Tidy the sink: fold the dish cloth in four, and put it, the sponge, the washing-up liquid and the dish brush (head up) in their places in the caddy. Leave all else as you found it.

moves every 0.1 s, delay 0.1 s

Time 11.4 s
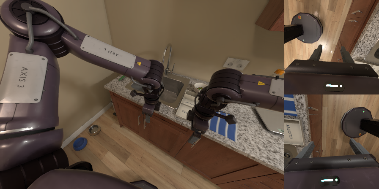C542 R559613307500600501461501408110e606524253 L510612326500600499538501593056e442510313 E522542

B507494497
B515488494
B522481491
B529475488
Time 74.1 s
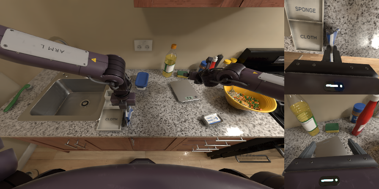C550 R585605379511558581599501486100e623543263 L477618317500600499600500500008e416511291 E500550

L488506499501500498500
L487504499501500496500e480511496
L485502499500500496500e475515496
L485501499500500496500
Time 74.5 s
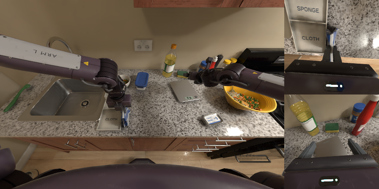C550 R585605379511558581599501486100e623543263 L472621317504600500600496500008e410513290 E500550

L485501499500500495500e476514493
L485502499500500495500e474519492
L486503498500500495500
L487504498500500495500e479517490
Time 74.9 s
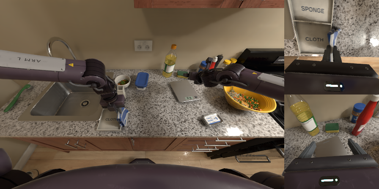C550 R585605379511558581599501486100e623543263 L466622317511599499599489500008e399520287 E500550

L487504499500500495500e478520490
L487504499500500495500
L487505499500500495500e481518487
Re498498504 L487506499500500495500
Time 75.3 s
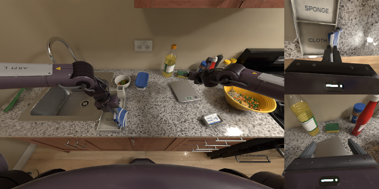C550 R585605379511558581599501486100e623543263 L461624317519598499598481500008e389527281 E500550

L487506499500500495500e483518487
L489506499501500495500
L489508498501500495500
L490507499500500495500e488516487
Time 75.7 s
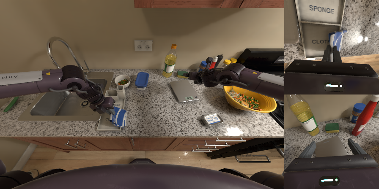C550 R586605379511558581599501486100e623543263 L456627317526597500597474500008e381535275 E500550

L490507499500500494500
L490507499500500494500
L490507499500500495500
L490508499500500495500
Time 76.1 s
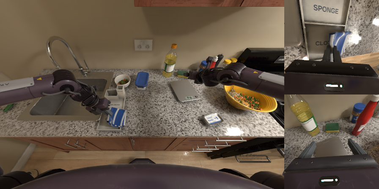C550 R586604379511558581599501486100e623542263 L451630317534594500594466500008e376540268 E500550

L491509499500500495500
L492509499500500495500
L492509499500500494500
L491509499500500494500
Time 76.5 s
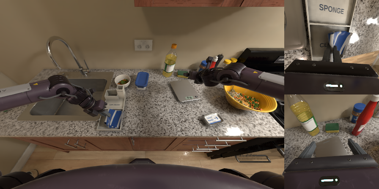C550 R586604379511558581599501486100e623542263 L448634317542591499591458500008e374544263 E500550

L492509499500499495500e496510493
L493508499500499496500
L495506499501500497500
L497503500501500498500
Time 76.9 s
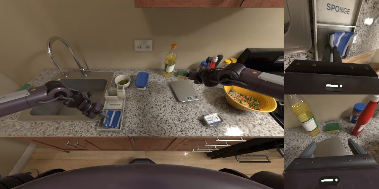C550 R586604379511558581599501486100e623543264 L444638317548588499588452500008e372548260 E500550

L498502499500500499500
hold
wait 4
L501499499
hold
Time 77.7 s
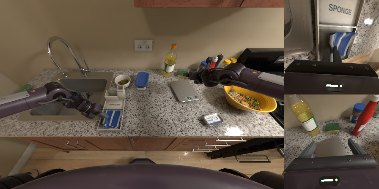C550 R586605379511558581599501486100e623543264 L444639317549587500587451500008e371549259 E500550

hold
hold
L499499499
L497499499
L495500499500500499500
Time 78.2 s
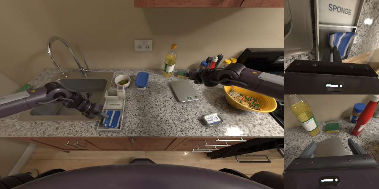C550 R586605379511558581599501486100e623543264 L444639317549587500587451500008e371549259 E500550

L494500498
L494500498
hold
L499500499
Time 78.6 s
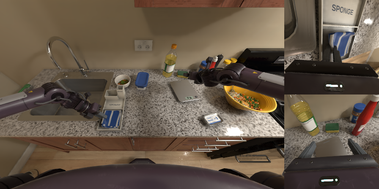C550 R586604379511558581599501486100e623543264 L441639317550587500587450500008e371549257 E500550

hold
hold
L500499499
L500499499500500500512
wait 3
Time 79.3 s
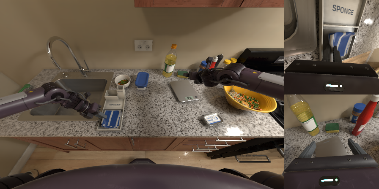C550 R586604379511558581599501486100e623543264 L441639317550587499587450500010e371549257 E500550

hold
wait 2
L499498499
L498496499
L497493499
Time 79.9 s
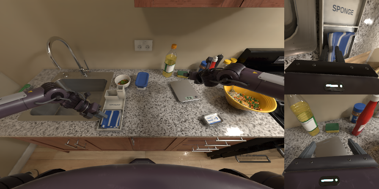C550 R586605379511558581599501486100e623543264 L441639317550587499587450500020e371549257 E500550

L496491499
L493488499
L491485500
L490483499
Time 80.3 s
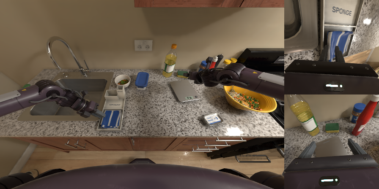C550 R586605379511558581599501486100e623543264 L438634317550587500587450500020e370549255 E500550

L489481499
L489480499
L489481499
L490484498
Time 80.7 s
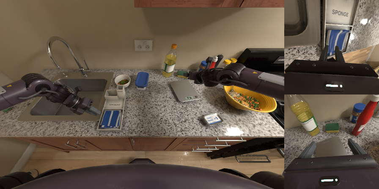C550 R586604379511558581599501486100e623543264 L434626317550587500587450500020e369549250 E500550

L493487499
L497492498
hold
L500499499
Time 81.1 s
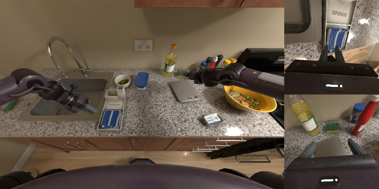C550 R586604379511558581599501486100e623543264 L431622317550587500587450500020e369549248 E500550

hold
L500500499500500501504
R501499501 L498499500
R501499505500500500505 L495496501501500502506
R502500511499501500500 L490493502503500505500
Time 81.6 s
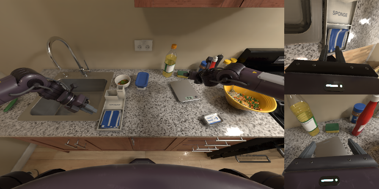C550 R586604380511558581599501486100e623543264 L430622318549587500587451500026e369549249 E500550

R503500517498501500503 L485491504504499507507
R504499523498501500500 L479488506504499509500
R505498527498501500500 L475484507505499511507
R505498529498501501500e482493526 L473483508506498513500
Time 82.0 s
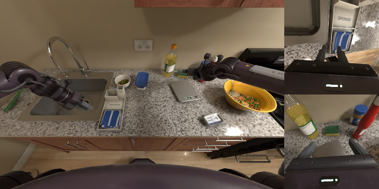C550 R587605389512560579599500484105e620541271 L423617320539592506592461498039e368548247 E500550

R504498530498501501504 L473483508506498513507
R505497530498501500500 L473483508506499512500
R505499529498501500506 L473482509506499512507
R504499526498501500500 L476484508505499511500e502490502
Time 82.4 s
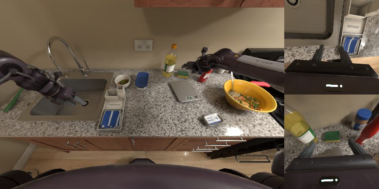C550 R590604403513563577598501483107e612539281 L411610324521597515598479498053e368548246 E500550

R504499523498501500500 L480486506505499510500e502485501
R504499520 L481487505505498509505e502485500
R504498519499501500500 L482489504504498508500
R504499516 L484490504503499507500e502488501
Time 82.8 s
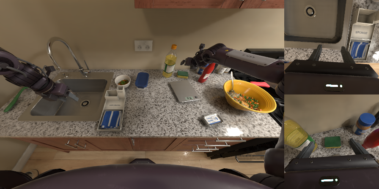C550 R591605413514565575598500482109e604540289 L401605327506597523600494499059e368544244 E500550

R503498512 L488493503502500505500
R502499506500500501500 L493494502502500503500
R501498502
R501499499500500500500 L500499498500500501504
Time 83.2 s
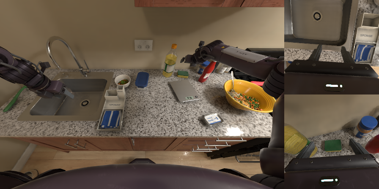C550 R592604418514566574598501481109e599541294 L397602329500597526600500499059e369542244 E500550

hold
hold
hold
L501499498500500500497
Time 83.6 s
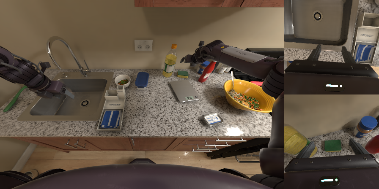C550 R592604418514566574598501481109e598541294 L397602329499597525600501499063e369541244 E500550

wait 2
L500499499
hold
R501499498
R503500498
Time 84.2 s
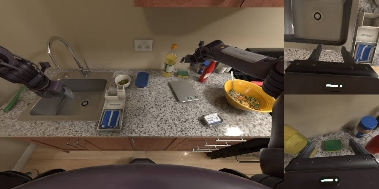C550 R592604418514566574598501481109e598541294 L397602329500597525600501499060e369541244 E500550

hold
hold
hold
R500501499 L501501498
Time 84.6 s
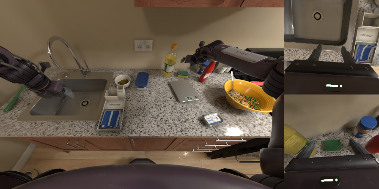C550 R593604418514566574598501481109e598541294 L397602329499597525600501499060e369541244 E500550

R500507499e495508504 L501507498e501502502
R500515498e496517503 L500515499e501511502
R501522498e496524503 L500522499e501518502
R501526499e496527503 L500526499e501521502
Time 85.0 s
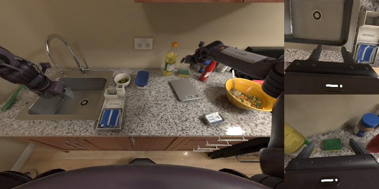C550 R593605418514566574598501481109e598540294 L397602329500597525600501499060e369540244 E500550

R501526499e496527503 L501525499e500521502
R500524498e497525503 L501523499e501520502
R501520498e497524503 L501520498e501519502
R501515498e497522502 L500516498e501517502
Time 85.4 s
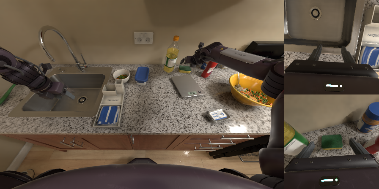C550 R593606418514566574598501481109e598540294 L397603329499597525600501499060e369540244 E500550

R501508498 L500508498
hold
L501499499
hold
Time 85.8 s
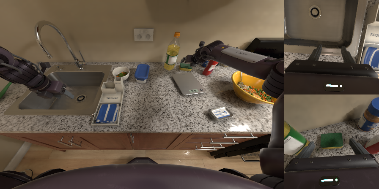C550 R593605418514566574598501481109e598541294 L397602329500597525600501499060e369541244 E500550

hold
R500500499
R500501499
R501502500
R501504503500501500500
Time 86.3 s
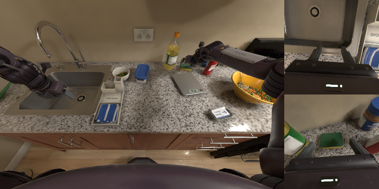C550 R593605418514566574598501481109e598541294 L397602329499597525600501499060e369541244 E500550

R500506505
R501509507
R503511509
R502511510
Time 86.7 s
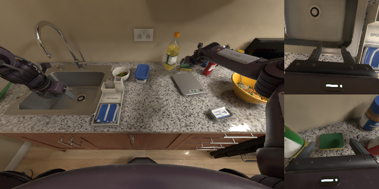C550 R593608421515566574598501480109e595544297 L397602329500597525600501499060e369541244 E500550

R502511509500501500500
R502512508
R502512508
R502514506
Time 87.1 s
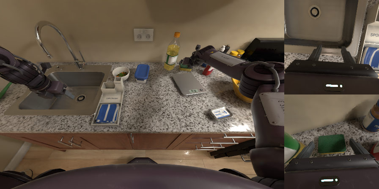C550 R594614426515566573598501479109e588549301 L397602329499597525600501499060e369541244 E500550

R502514504
R502512502
R501509501
R501506499
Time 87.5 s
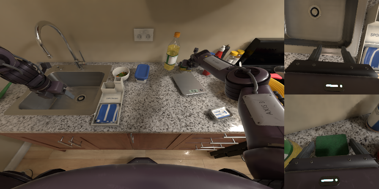C550 R594620429515566573598501479109e582555304 L397602329499597525600501499060e369541244 E500550

R500503499
hold
hold
hold
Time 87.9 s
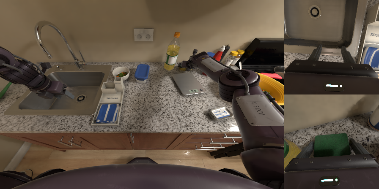C550 R595622430515566573598501479109e579557304 L397602329500597525600501499060e369541244 E500550

hold
hold
R500498495
hold
hold
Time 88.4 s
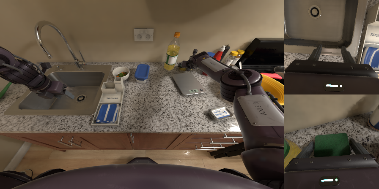C550 R595622429515566574598500479109e580557304 L397602329500597525600501499060e369541244 E500550

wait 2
R500500497500500500496
hold
R501499497
R501499497500500500496
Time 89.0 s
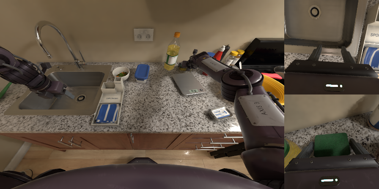C550 R594622429515566573598500479105e581556304 L397602329500597525600501499060e369541244 E500550

hold
R500499497500500500496
hold
R501498497501500500496
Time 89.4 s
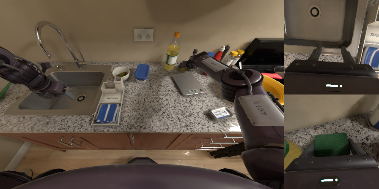C550 R595622429515566573598500479097e581556304 L397602329500597525600501499060e369541244 E500550

hold
R500499498500500500496
hold
R500500497500500500496
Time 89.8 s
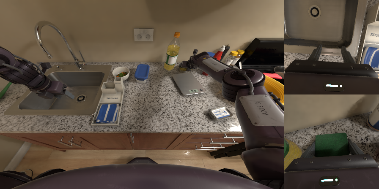C550 R595622429515566574598500479090e581556304 L397602329499597525600501499060e369541244 E500550

hold
R501499497500500500496
hold
R500499497500500500496
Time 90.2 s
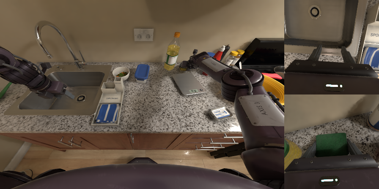C550 R595622429515566574598500479085e581556304 L397602329500597525600501499060e369541244 E500550

hold
R501499497500500501496
hold
R500500497500500500496
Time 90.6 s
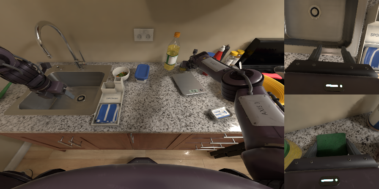C550 R595622429515566574598501479080e581556304 L397602329500597525600501499060e369541244 E500550

hold
R500500497500500500496
hold
R501499497500500500496
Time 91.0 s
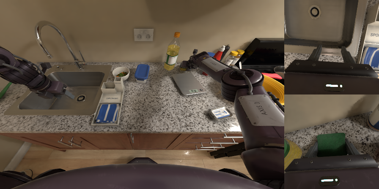C550 R595622429515566574598501479076e581556304 L397602329500597525600501499060e369541244 E500550

hold
R501500498500500500496
R500500498
R500500497500500500496
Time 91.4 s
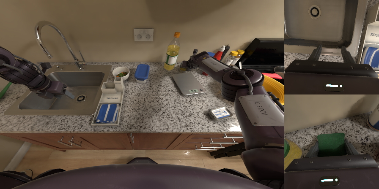C550 R595622429515566574598500479072e581556304 L397602329500597525600501499060e369541244 E500550

hold
R501500497500500500496
hold
hold
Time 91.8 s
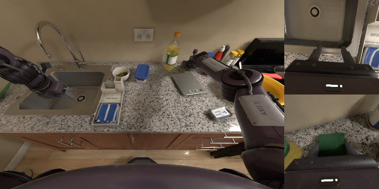C550 R595622429515566574598500479069e581556304 L397602329500597525600501499060e369541244 E500550

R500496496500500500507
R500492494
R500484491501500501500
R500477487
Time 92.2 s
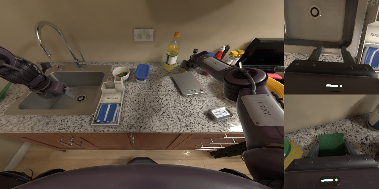C550 R594621428515566573598500479068e583555303 L397603329500597525600501499060e369541244 E500550

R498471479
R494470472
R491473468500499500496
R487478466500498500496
